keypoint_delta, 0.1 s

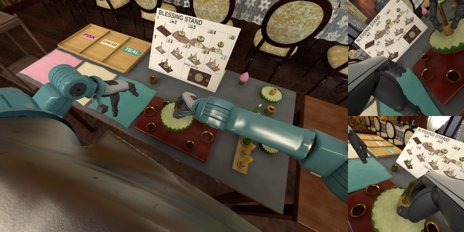R 14 474 308, -42 91 4, 5 -2 100, 18, tips 15 35 123, 21 68 125, 4 68 125. L -188 460 342, 0 100 0, -54 0 -84, 96, tips 15 12 123, 21 -106 124, 4 -106 125. Base. Head 32 58. Camera 605, 0 85 52, 100 0 0

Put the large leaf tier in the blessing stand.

R500505500501500515499500485t503519493i499486496m501492497 L500500500
